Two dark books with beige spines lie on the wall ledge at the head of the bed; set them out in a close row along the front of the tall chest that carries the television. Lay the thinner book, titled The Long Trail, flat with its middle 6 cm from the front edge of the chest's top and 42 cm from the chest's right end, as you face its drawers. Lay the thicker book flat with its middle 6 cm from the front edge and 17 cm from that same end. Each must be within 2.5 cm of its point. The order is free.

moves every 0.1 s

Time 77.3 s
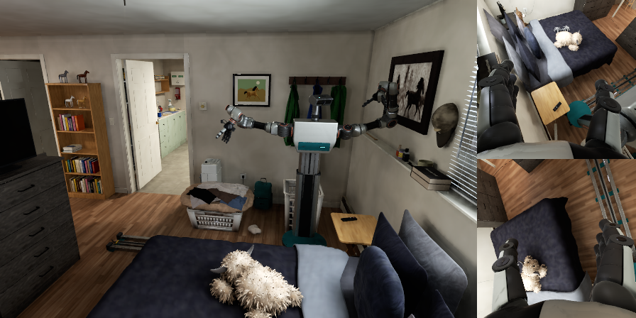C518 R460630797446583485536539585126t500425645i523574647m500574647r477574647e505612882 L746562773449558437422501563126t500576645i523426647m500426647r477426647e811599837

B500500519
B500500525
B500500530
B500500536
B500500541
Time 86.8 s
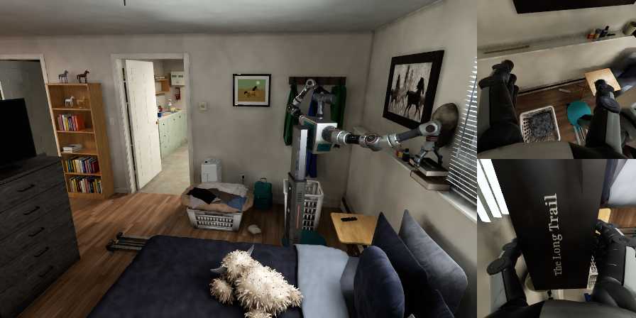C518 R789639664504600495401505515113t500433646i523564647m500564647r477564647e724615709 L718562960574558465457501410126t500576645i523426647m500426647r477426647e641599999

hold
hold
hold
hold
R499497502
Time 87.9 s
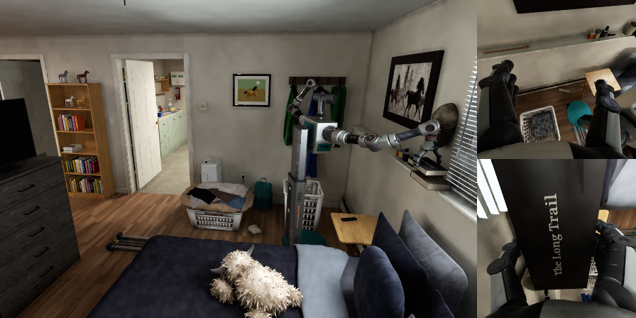C518 R786638665504600495401504510113t500433646i523564647m500564647r477564647e721615708 L719562960574558465457500410126t500576645i523426647m500426647r477426647e641599999

R471495507499485499500e462503485
R472494510498483498500
R477493512498482498500
R483494513497481498500
R488494515496481497500
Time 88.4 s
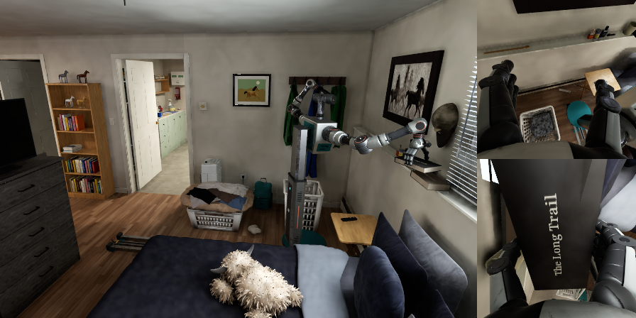C518 R775636670510599491403508476113t500433646i523564647m500564647r477564647e702618701 L718562960574558465457501410126t500576645i523426647m500426647r477426647e641599999

R489494515496482497500
R489493515496482497500
R489492514495482496500
R489493514495482496500
R490493515496482497500
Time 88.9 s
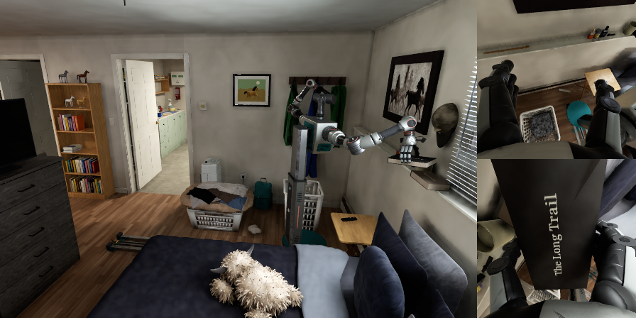C518 R769633678520597486417509444113t500433646i523564647m500564647r477564647e689618699 L718562960574558465457501410126t500576645i523426647m500426647r477426647e641599999

R491493515496482497500
R491493514495482496500
R490494514495483496500
R489493514495483496500e482505500
R490493514495482497500
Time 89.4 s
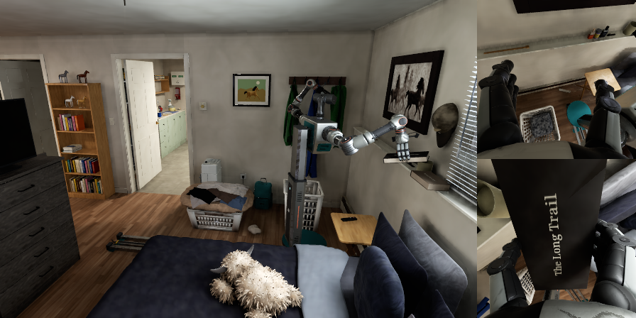C518 R765630685532594485441507419113t500433646i523564647m500564647r477564647e677620699 L718562960574558465457501410126t500576645i523426647m500426647r477426647e641599999

R491493513496482497500
R492494512496484497500
R493495510496487497500
R495497507498493498500
hold
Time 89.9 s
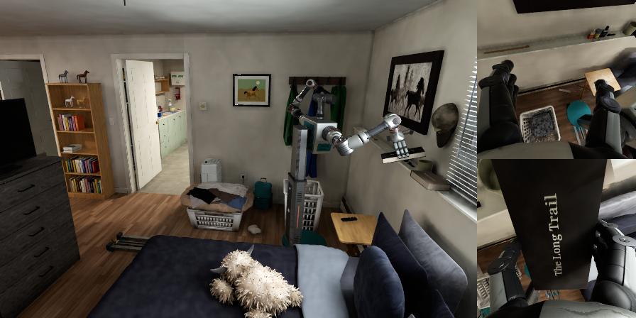C518 R761628690539591487461503408113t500433646i523564647m500564647r477564647e670621700 L718562960574558465457501410126t500576645i523426647m500426647r477426647e641599999

hold
R500498500
hold
B498501499
B493502497
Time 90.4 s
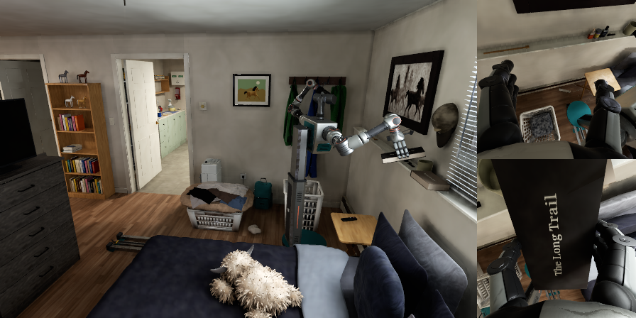C518 R761628690539591487461504408113t500433646i523564647m500564647r477564647e669621700 L718562960574558465457501410126t500576645i523426647m500426647r477426647e641599999

B487503495
B483504492
B478505490
B473506488
B468508486
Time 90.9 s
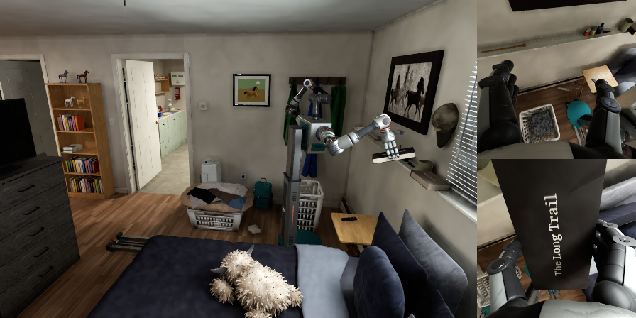C518 R743628688538591486457504410113t500433646i523564647m500564647r477564647e654621701 L710562959572558463454501411126t500576645i523426647m500426647r477426647e635599999

B464508484
B459508482
B455509480
B451509478
B447509477
